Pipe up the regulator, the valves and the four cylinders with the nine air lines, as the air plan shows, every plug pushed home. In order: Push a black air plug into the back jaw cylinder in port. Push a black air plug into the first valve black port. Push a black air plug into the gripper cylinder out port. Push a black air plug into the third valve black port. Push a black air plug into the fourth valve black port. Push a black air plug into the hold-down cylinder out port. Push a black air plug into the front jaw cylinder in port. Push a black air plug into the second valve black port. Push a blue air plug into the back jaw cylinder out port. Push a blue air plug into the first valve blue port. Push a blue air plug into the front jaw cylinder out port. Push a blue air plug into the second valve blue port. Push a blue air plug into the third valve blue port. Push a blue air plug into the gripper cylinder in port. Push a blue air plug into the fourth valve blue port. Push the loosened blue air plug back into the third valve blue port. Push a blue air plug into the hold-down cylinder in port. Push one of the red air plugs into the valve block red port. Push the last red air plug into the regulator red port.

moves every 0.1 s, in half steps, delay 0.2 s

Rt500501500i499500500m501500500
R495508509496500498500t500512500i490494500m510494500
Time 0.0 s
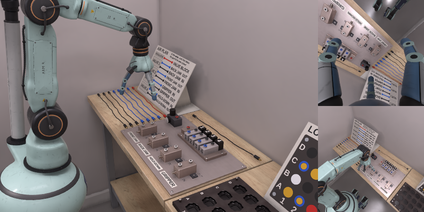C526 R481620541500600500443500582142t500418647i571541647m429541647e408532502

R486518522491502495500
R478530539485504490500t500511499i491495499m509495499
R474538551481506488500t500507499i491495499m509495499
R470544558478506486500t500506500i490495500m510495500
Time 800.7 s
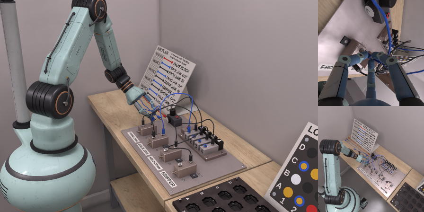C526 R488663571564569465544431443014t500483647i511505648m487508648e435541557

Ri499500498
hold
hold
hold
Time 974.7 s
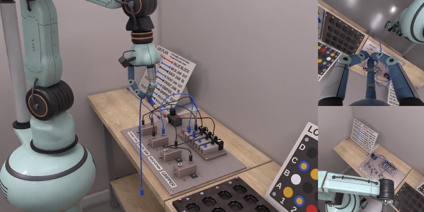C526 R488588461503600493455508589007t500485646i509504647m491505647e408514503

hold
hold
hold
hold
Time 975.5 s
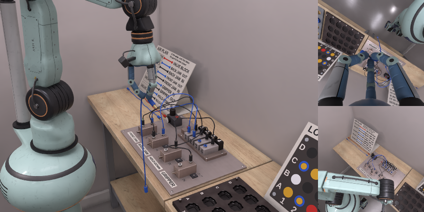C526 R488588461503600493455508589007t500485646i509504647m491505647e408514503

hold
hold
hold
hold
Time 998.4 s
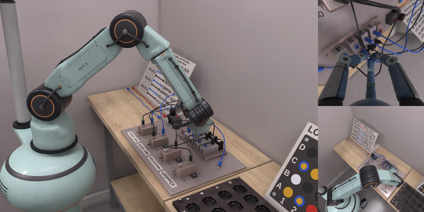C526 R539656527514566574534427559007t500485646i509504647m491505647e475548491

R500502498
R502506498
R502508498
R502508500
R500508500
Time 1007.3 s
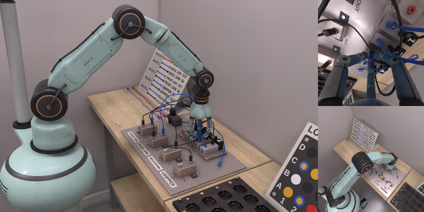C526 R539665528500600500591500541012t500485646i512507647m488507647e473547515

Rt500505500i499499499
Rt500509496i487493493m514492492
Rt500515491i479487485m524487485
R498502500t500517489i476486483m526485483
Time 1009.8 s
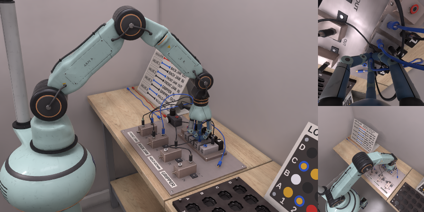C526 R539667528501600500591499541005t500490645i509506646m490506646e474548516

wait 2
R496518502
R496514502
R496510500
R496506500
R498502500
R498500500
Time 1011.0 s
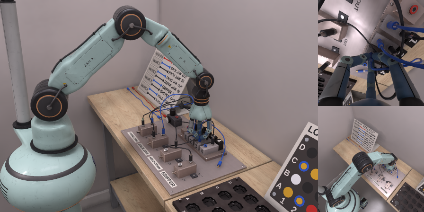C526 R539667528500600500591500541006t500490645i509506646m490506646e473548516

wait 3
R498492500t500519487i473484478m528483477
Rt500508494i486491489m515491489
Rt500495500i502501498m498501498
Rt500491501i508505500m492505500
Rt500490502i509505501m491505501
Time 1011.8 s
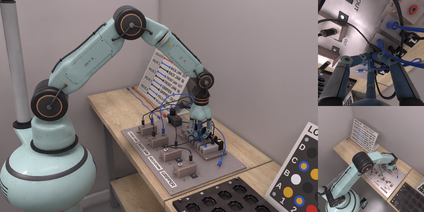C526 R539666528500600500591500541010t500487645i511506645m489506646e474548516

Ri508505501m492505501
Rt500498501i503502501m497502501
hold
Rm501499500
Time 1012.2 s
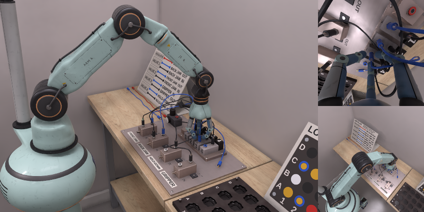C526 R539666528500600500591500541027t500478647i518511646m481511647e473547516

hold
R500490500
R502472500
R502458500500498500500
R498456498500494500500
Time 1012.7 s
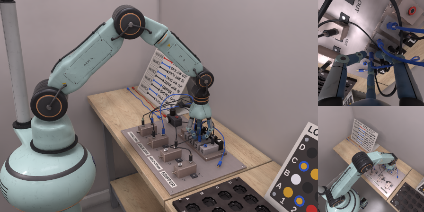C526 R539664528500600500591500541026t500479647i518511647m482510647e472546515

R498454498502492500500
R498454498502488502500
R498454498502486502500
R498456498502484502500
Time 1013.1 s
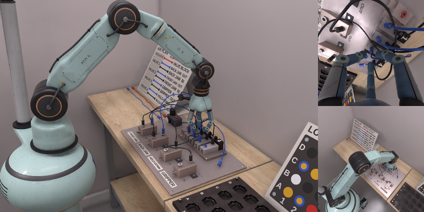C526 R538653528500600501588500547026t500479647i518511647m482510647e468541514

R498456496500484500500
R496456496500484500500
R496466498502488502500
R498484498
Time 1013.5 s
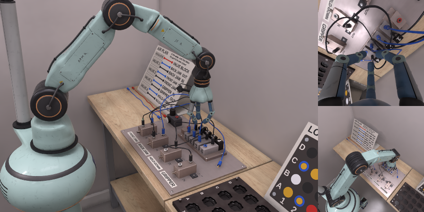C526 R538644527500600502583499556026t500479647i518511647m482510647e464537513

R500496500
hold
hold
R509500489500496500500t500504499i497498499m504498499
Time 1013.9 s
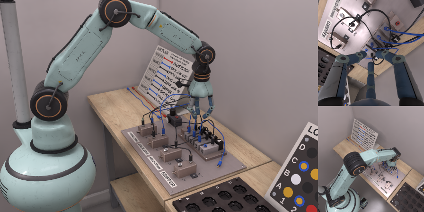C526 R537641527499600503581499559026t500479647i518511647m482510647e463537512

R518498478500490500500t500507497i492495496m508496496
R528494465502486500500t500503499i497498499m503499499
R534494458502484500500t500499501i500500501m500501501
R537496454502480500500t500497501
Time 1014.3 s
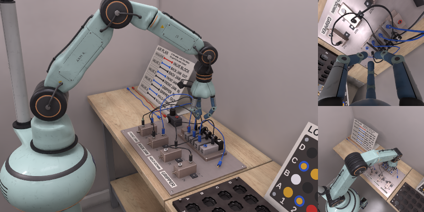C526 R541640523499600503577499564014t500484645i513508645m487508645e465538510

R541500453502476500500m498501501
R541502455502474502500
R542504461504474502500
R539520469504478502500
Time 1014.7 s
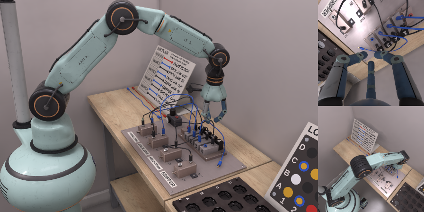C526 R549640513497600505565498576020t500481646i516509647m485509646e471543506

R536538476502482500500
R526550483502486500500
R521554488502488500500
R517556490502488502500
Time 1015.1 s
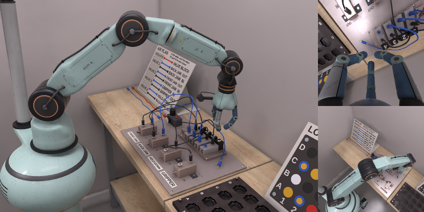C526 R557648507495600507552497585020t500481646i516509647m484509646e479552503

R513558492500490502500
R506560497500492500500
R500560502502494498500
R496562504
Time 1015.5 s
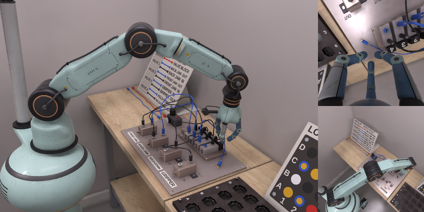C526 R560659506493600507547497588020t500481646i516509647m484509646e485561502

R497556506500500500500
R497544508
R495532509
R496514504
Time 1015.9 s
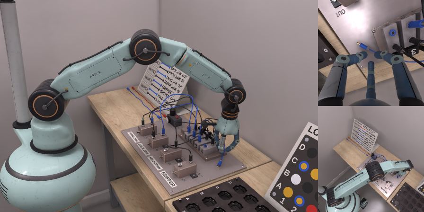C526 R559672507493599507546497589020t500481646i516509647m484509646e488566503

hold
R500500500
hold
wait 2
Rt500486500i498499500m502498500
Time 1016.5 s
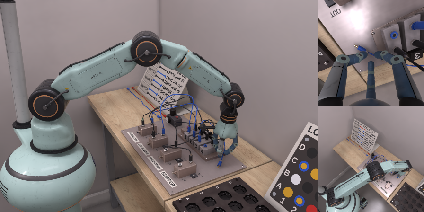C526 R558673508493600507546496589020t500481646i516509647m484509646e488566503

hold
Rt500486500
Rt500485500
Rm501500500
hold
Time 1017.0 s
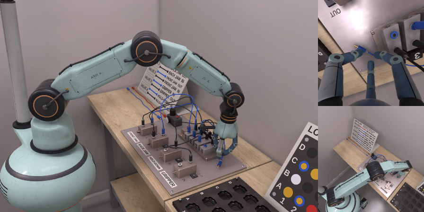C526 R558673508493600507546496589027t500467646i514508647m486508646e488566503

hold
hold
hold
R502504498500502498500
R502510496
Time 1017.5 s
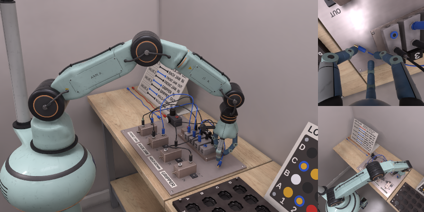C526 R558673508493600507546496589033t500457647i514508647m487508646e488566503

R499516494498504496500
R499518494498506496500
R502516496498506496500
R502512496
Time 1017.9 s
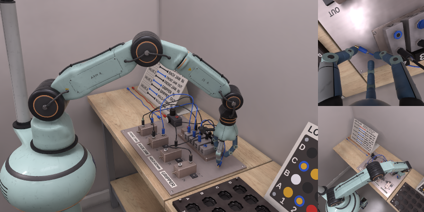C526 R559677507496600506549496587033t500457647i514508647m487508646e488567503

R500508498
hold
hold
hold
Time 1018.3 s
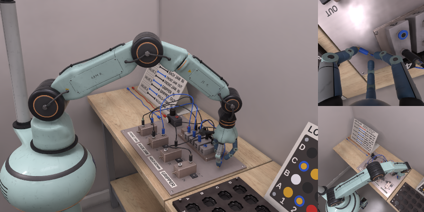C526 R559678506497600506550496587033t500457647i514508647m487508646e488567503

hold
R500502500500502498500
R498504500500504498500
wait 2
R500504500
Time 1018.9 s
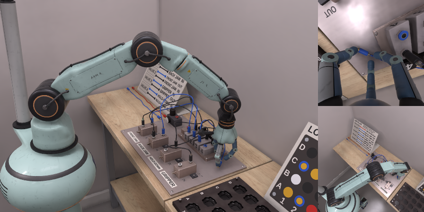C526 R559679506498600506551496586033t500457647i514508647m487508646e488567503

R500506500
R500508500
R500506500
hold
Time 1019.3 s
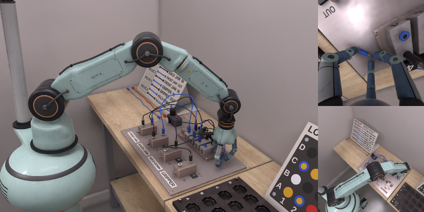C526 R559680506498600506551496586034t500457647i514508647m487508646e488568503

R500502500t500501500
Rt500502500
hold
Rt500502500i493496500m506496500
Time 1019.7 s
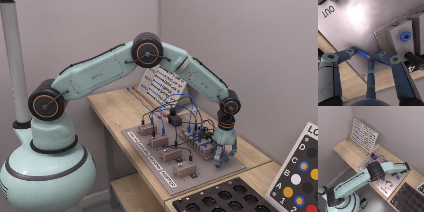C526 R559680506498600506551496586033t500457647i514508647m487508646e489568503

hold
Rm506497500
hold
Rt500499500
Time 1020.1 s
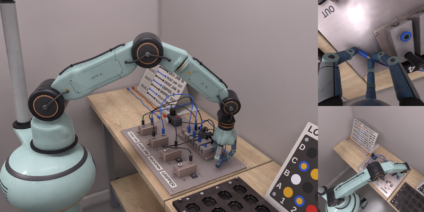C526 R559680506498600506551496586025t500458647i509505647m491505647e489568503

Rt500498500
hold
Rt500498500
hold
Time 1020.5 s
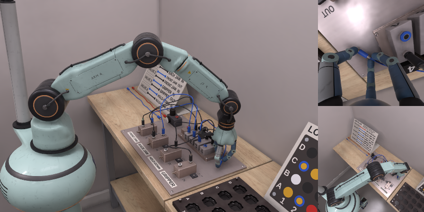C526 R559680506498600506551496586026t500457646i509505648m491505647e489568503

hold
Rt500501500
R498498498t500502501
R498492498t500503501
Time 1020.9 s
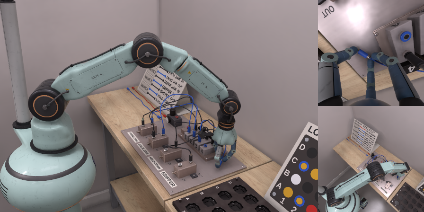C526 R559680506498600506551496586026t500456646i509505648m491504647e489568503

R500486498
R502480498t500500499
R502476498t500499499
R500474496
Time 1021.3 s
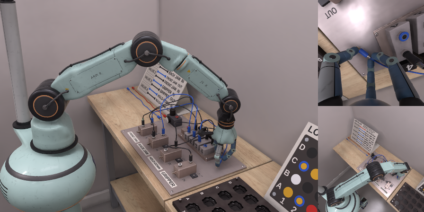C526 R558678506498600506551496586024t500458647i509505648m491504647e488566502

R500474496t500499500
R500474496
R502478498
R502484500
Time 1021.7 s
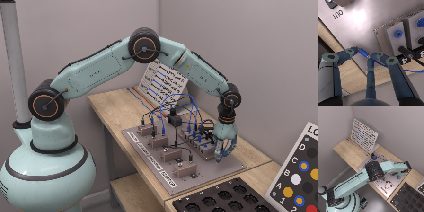C526 R558672505498600506551496586025t500457646i509505648m491504647e486563502

R500490500
hold
hold
hold
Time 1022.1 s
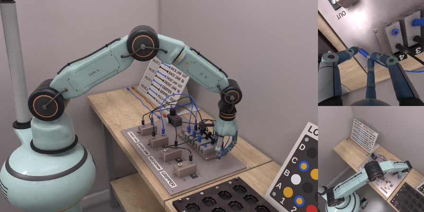C526 R558669505498600506551496586025t500457647i509505648m491504647e485562502

hold
hold
hold
Rt500503500
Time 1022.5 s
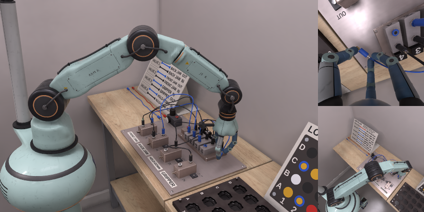C526 R558669505498600506551496586025t500457647i509505648m491504647e485562502

Rt500514501
hold
Rt500514500
Rt500512499
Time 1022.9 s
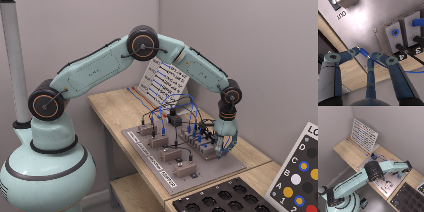C526 R558669505498600506551496586018t500467647i509505648m491504647e485562502

Rt500508499
hold
hold
hold
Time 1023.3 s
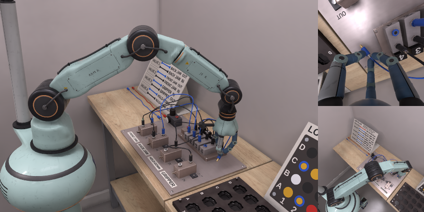C526 R558669505498600506551496586011t500478647i509505648m491504647e485562502

Rt500506500
hold
Rt500507500
Rt500507500
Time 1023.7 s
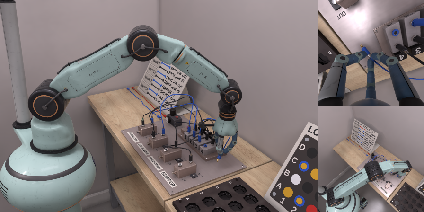C526 R558669505498600506551496586009t500482647i509505648m491504647e485562502

Rt500508499
hold
Rt500501499
Rt500495500
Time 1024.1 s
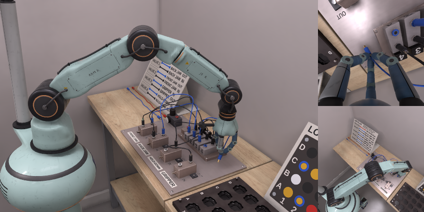C526 R558669505498600506551496586004t500490646i509505648m491504647e485562502

Rt500490500
Rt500488501
Rt500495501
Rt500502501
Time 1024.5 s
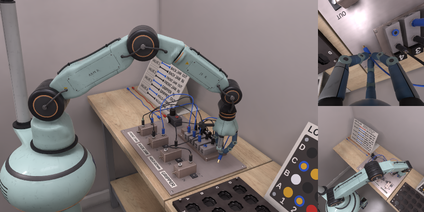C526 R558669505498600506551496586009t500482646i509505648m491504647e485562502

Rt500505500
hold
hold
Rt500501500
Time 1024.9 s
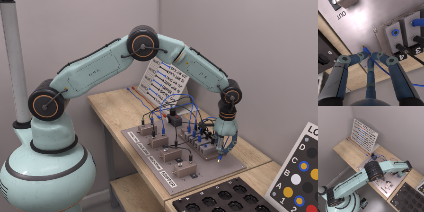C526 R558669505498600506551496586008t500484647i509505648m491504647e485562502

hold
hold
hold
hold
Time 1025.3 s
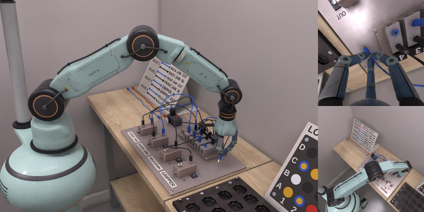C526 R558669505498600506551496586007t500484647i509505648m491504647e485562502

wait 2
R500488500
R500478500498498498500
R500468500498496496500
R502460500498494498500
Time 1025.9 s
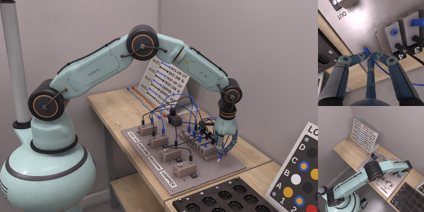C526 R558666505499600505550496586007t500484647i509505648m491504647e484560502

R500456498500494498500
R498456500500496498500
R496456500498496498500
R496456500498496498500
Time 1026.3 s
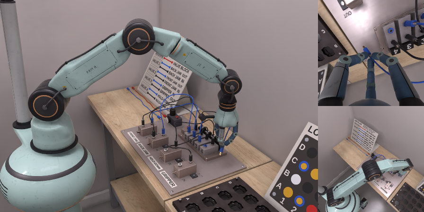C526 R558658505500600504547496588007t500484647i509505648m491504647e481555502

R498456500498494498500
R498454500498492498500
R498454500500490496500
R498456498500490496500
